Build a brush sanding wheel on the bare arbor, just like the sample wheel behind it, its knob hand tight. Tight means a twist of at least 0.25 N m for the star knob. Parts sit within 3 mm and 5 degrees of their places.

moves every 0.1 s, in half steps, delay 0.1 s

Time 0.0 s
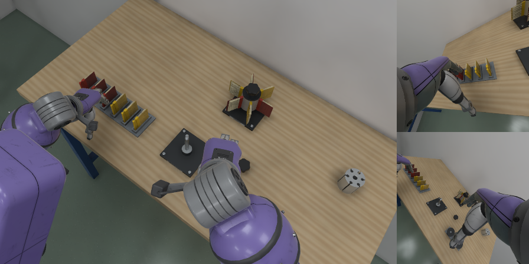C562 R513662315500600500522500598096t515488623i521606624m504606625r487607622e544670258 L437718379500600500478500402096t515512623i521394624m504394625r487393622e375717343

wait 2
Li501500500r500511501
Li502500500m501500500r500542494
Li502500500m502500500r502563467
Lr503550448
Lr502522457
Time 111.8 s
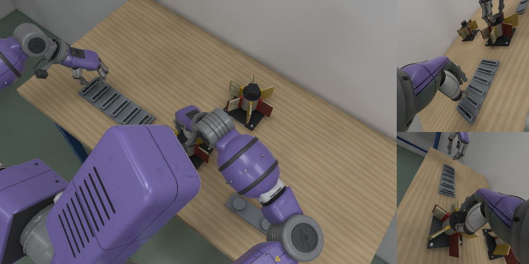C562 R501721367500600499453501588032t516524624i524570625m506571625r490540561e558690290 L430719411500600500405500470022t515472624i524435625m507434625r490460566e356679353

R500498500500540500500t500520494m500489496
R500500500500562500500t501519495i499490498r500501497
R500498500500574500500
R500498500499576499500t504519495r500501498
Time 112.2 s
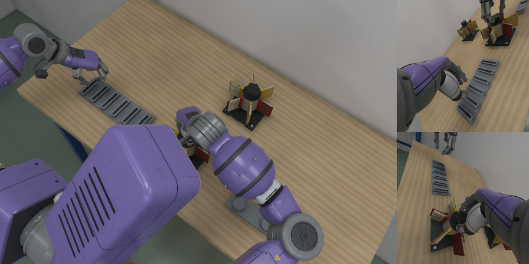C562 R500721367499600499482501598032t513524624i525569625m507572625r490541558e557688292 L430719411500600500405500470022t515472624i524435625m507434625r490460566e356679353

R501498499499578499500t505520494i498490497m499487496r500501498e474476536
R501498499500580497500t506523493i498489497m499485495r500501499
R501498499500580497500t507526492i497487496m498484494r500501499e456474547
R501498499499576499500t508529491i497486496m498482494e459458541
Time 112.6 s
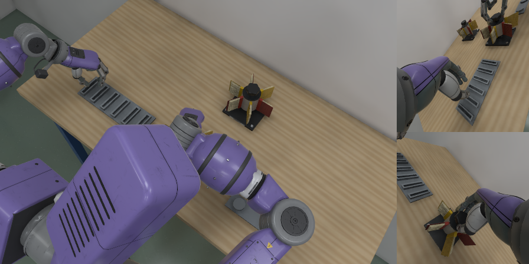C562 R500721368500600499537501593031t511524623i525569625m508572625r490542556e550684301 L430719411500600500405500470022t515472624i524435625m507434625r490460566e356679353

R502498496499570499500t510528491e455434537
R503498494499554499500e464442526
Rt512526491i497488496m498481493
Rt513525492i497489497m498482493
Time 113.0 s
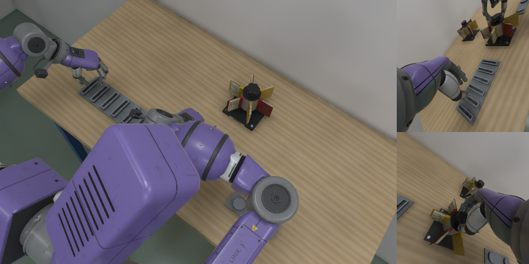C562 R500721368500600500571500570030t509525623i525568625m507573626r490543556e544674306 L430719411500600500405500470022t515472624i524435625m507434625r490460566e356679353

Rt514523493
Rt514522493m499483494
Rt507511498i498494499m499491498
R502496496499504501500t499500500i500499500m500500501
R502484496t499499500i500501500m500501500e497482500
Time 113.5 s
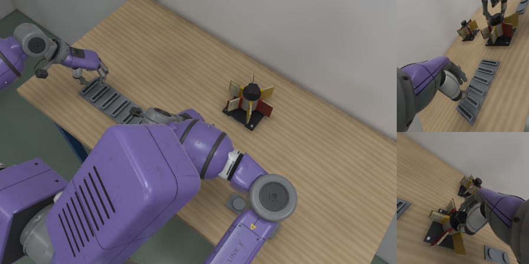C562 R500721368500600500572500570032t510524624i526570626m506573626r490543555e544674306 L430719411500600500405500470022t515472624i524435625m507434625r490460566e356679353

R500466497t500499500i499501500m500502500e495454494
R502448493t500499499i499501499m500502499e497446489
R505442487t500497500i500502500m500503500r500500501e502454484
R519450476500492500500t502491501i500508500m500507500r500498505e518452467
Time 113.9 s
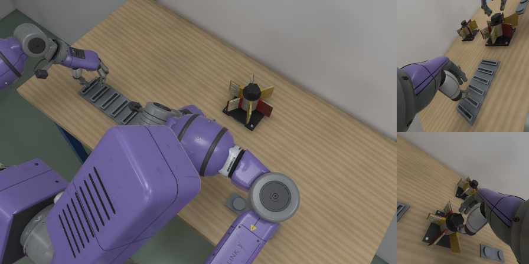C562 R501711367500600500573500569036t510522623i525572625m506576626r490543556e543665304 L430719411500600500405500470022t515472624i524435625m507434625r490460566e356679353

R532468461499476499500t504487501i499512500m500510499r500497506e543462443
R544484445499464501500m500507500r500498506e564486423
R553492434499460501500t503494500m500502500r500500505
R557494427499458501500r500500504e579530398
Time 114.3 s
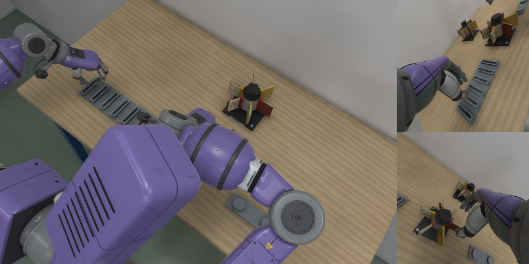C562 R509707356500600499556501583059t514510624i524583625m507585626r490540563e555661289 L430719411500600500405500470022t515472624i524435625m507434625r490460566e356679353

R557496427500460500500
R559496428500460500500
R559494428499460501500r500500501
R556494431497462500500
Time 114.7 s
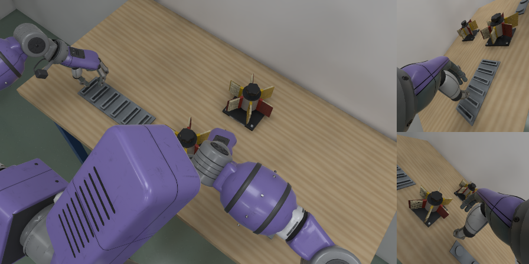C562 R521706341500600500529500596059t515509624i524584625m506584626r490540566e568669265 L430719411500600500405500470022t515472624i524435625m507434625r490460566e356679353

R548496441497468500500
R535498459500478500500
R518500481500488500500
hold
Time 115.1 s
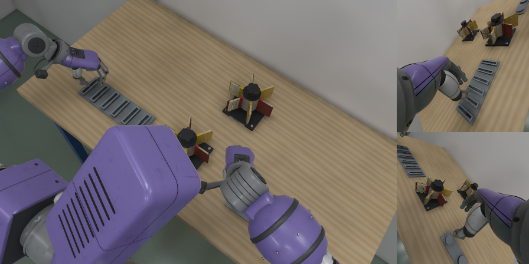C562 R528705332501600500513500599059t515509624i524584625m506584626r490540566e571673249 L430719411500600500405500470022t515472624i524435625m507434625r490460566e356679353

hold
hold
hold
hold
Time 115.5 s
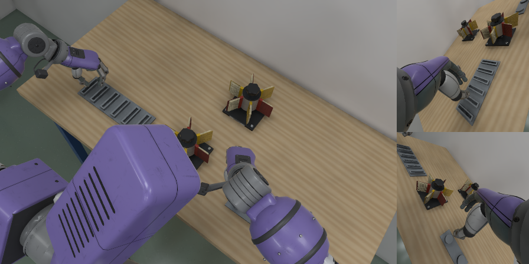C562 R528705332501600499513501599059t515509624i524584625m506584626r490540566e571673249 L430719411500600500405500470022t515472624i524435625m507434625r490460566e356679353

hold
hold
hold
hold
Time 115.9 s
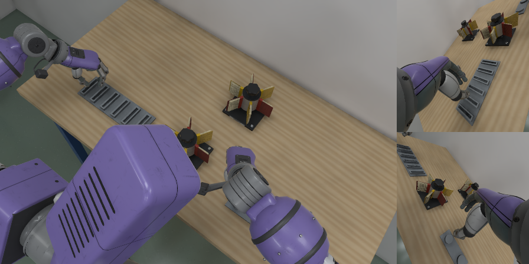C562 R528705332501600499513501599059t515509624i524584625m506584626r490540566e571673249 L430719411500600500405500470022t515472624i524435625m507434625r490460566e356679353

hold
hold
hold
hold
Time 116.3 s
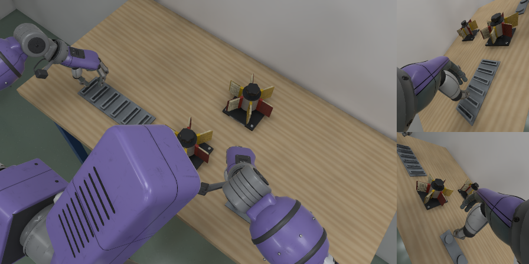C562 R528705332501600499513501599059t515509624i524584625m506584626r490540566e571673249 L430719411500600500405500470022t515472624i524435625m507434625r490460566e356679353

done
